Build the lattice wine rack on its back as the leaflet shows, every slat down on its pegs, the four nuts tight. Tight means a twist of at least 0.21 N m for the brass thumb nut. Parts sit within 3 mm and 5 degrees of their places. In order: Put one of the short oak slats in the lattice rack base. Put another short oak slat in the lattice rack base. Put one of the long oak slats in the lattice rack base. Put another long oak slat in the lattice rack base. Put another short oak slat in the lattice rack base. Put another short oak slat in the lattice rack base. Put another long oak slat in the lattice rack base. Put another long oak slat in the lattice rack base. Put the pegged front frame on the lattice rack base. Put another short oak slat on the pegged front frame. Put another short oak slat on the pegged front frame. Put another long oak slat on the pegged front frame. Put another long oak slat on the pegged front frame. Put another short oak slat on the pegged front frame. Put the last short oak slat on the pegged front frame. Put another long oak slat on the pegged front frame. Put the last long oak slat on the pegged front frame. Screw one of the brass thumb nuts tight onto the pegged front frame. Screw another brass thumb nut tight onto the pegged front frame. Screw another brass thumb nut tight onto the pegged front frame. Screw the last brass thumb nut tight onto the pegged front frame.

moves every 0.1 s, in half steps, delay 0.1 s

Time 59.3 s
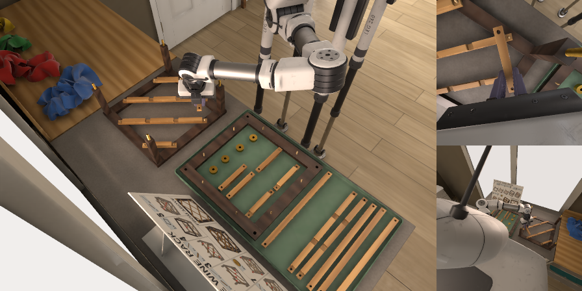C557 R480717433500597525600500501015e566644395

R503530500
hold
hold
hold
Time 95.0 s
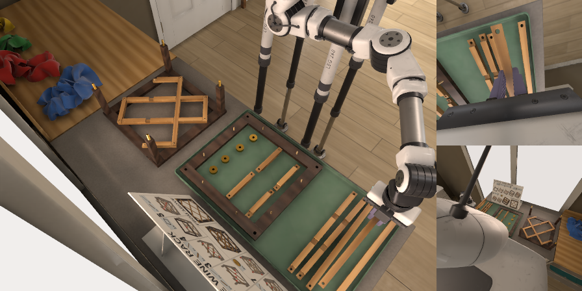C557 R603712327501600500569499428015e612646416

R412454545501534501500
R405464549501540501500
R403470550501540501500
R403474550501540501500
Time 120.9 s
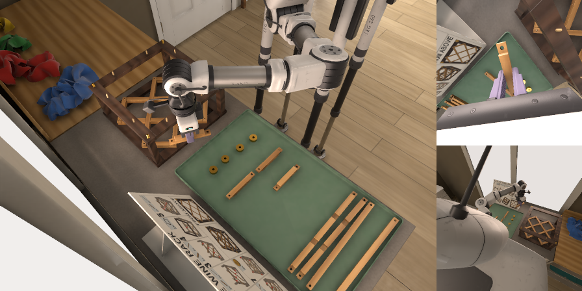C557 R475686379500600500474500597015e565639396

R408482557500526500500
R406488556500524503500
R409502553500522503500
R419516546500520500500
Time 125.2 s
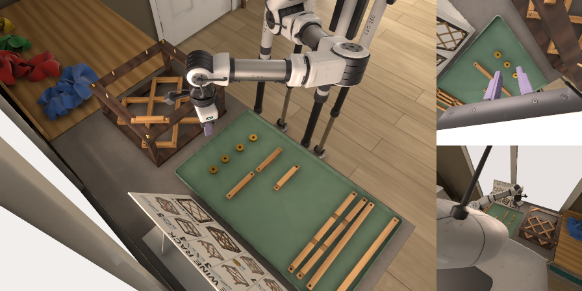C557 R492689386499600500466500594030e578640399

R605522470501478499500
R605522470501478499505
R603524471499478499500
R603528471499478499500
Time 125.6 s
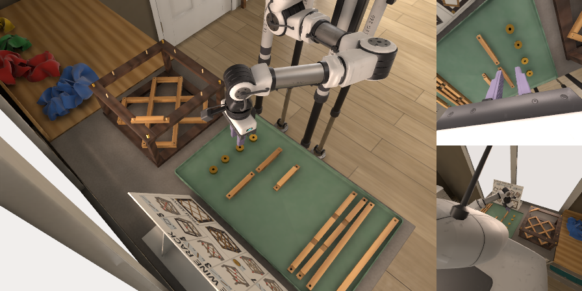C557 R515694379499600500451500587025e598643407

R602532473501478499500
R599536473501478499500e560530544
R596542473500478500500
R594550475500478500500
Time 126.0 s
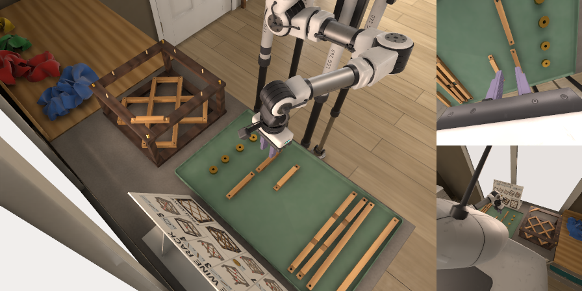C557 R537701373500600500437500578025e613648417

R579562478499482499500
R552576485499490499500
R527578490
R510568496
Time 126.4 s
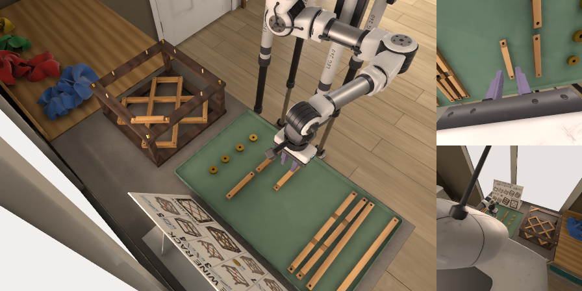C557 R551716369500600500429500570025e622656425

R501546499500500500500
R500520500
hold
hold
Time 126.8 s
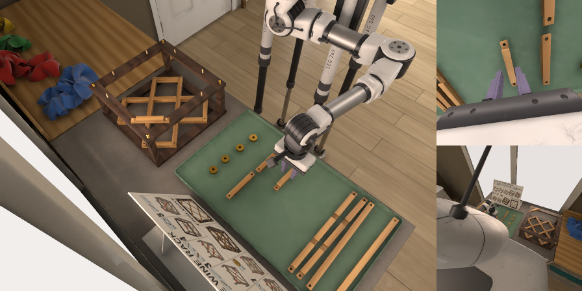C557 R552724368500600500429500570025e622661425

R500510500
R500524503
R501532501
R501534499
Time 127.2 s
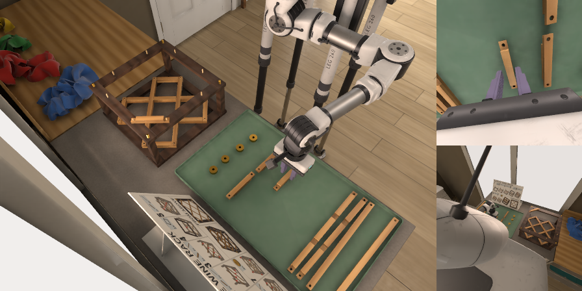C557 R552727369500600500429500570025e622662425

R500530500
R500520500
R500510500
hold
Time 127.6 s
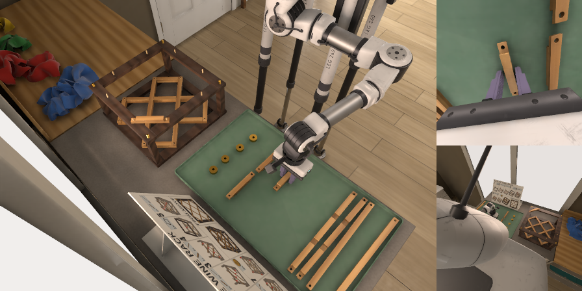C557 R552733368500600500429500570025e622665425

hold
R500500500500500500475
hold
hold
hold
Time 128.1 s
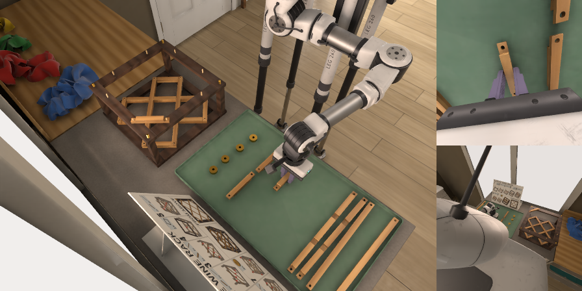C557 R552733368500600500429500570015e622665425

R500498500
R499490501
R499480501
R500460500
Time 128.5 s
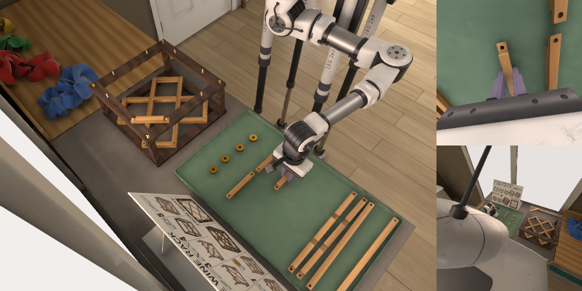C557 R552732369500600500429500570015e622665425

R501444499
R501440499
R503446500
R500462500
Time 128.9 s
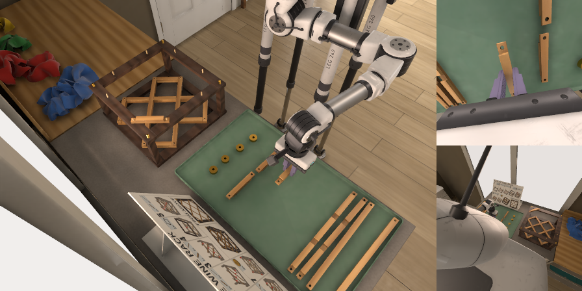C557 R552720368500600500429500570015e622659425

R499478499e499496499
R499490499
hold
hold
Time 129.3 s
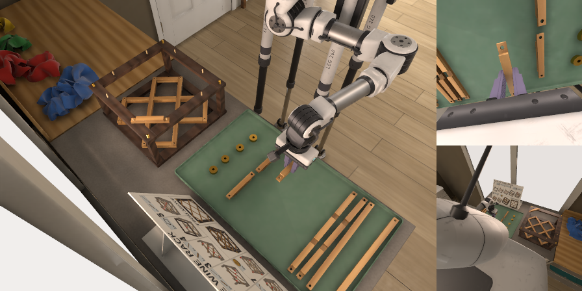C557 R552716368500600500429500570015e622657425

R500462500
R496424501
R480412520500504500500
R459422541500508500500
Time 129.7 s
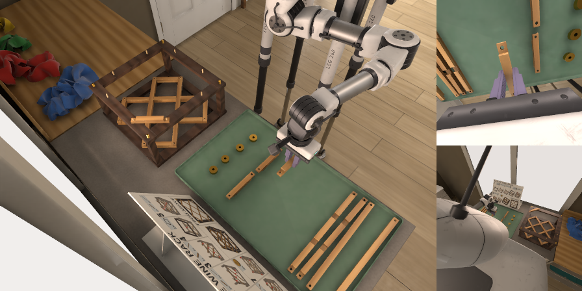C557 R551705369500600500429500570015e622653426

R442442557500512500500
R433460566501516499500
R427468572501516499500
R424472574501516501500
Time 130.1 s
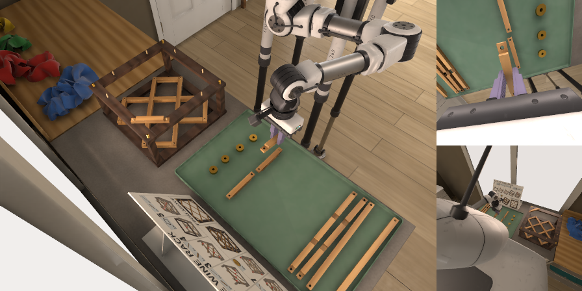C557 R538693382500600499436501577015e619645424

R423476576501518501500
R423478576501518501500
R422480574501518501500
R422482574500516500500
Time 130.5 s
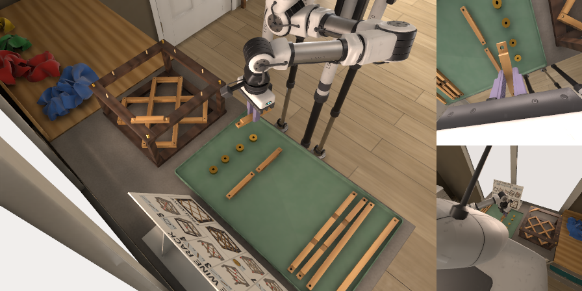C557 R522688399500600500447500585015e611639418

R420480576500516500500
R420480576501518501500
R419484577501518501500e418478460
R419490577501516501500
